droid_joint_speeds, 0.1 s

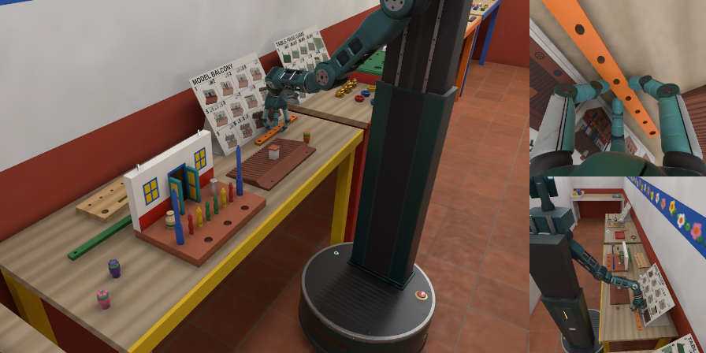R joints 98 34 46 -34 -56 -121, -41 -511 15, 0 0 -100, 81 59 0, 30, tips 0 -22 150, 23 13 152, -18 10 150. Torso joints 710. Base. Camera 1235 474 774, -66 -54 -53, -63 77 0

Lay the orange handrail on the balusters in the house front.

[0.00, -0.01, 0.01, 0.00, 0.00, -0.01, 0.93, 0.000, -0.031, 0.018, 0.025, 0.023, 0.012, -0.041, 0.025, 0.030, 0.000, 0.000, 0.000, 0.00]
